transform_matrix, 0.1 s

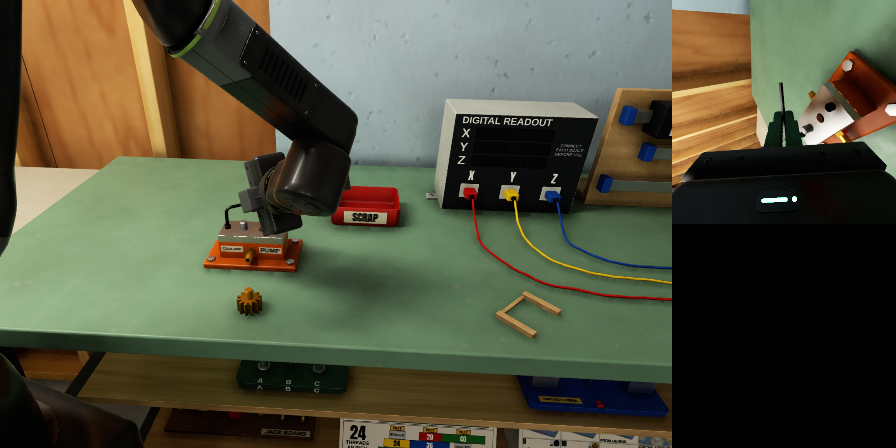R 487 -104 90, 51 70 -50, -30 -40 -87, 4. Camera -69 -455 415, 82 30 -49, 35 -94 2
matrix: 0.809 -0.297 0.507 0.487 -0.587 -0.399 0.704 -0.104 -0.007 -0.868 -0.497 0.090; gripper: 0.004

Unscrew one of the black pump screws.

matrix: 0.818 -0.284 0.499 0.487 -0.575 -0.413 0.707 -0.103 0.005 -0.865 -0.501 0.089; gripper: 0.000
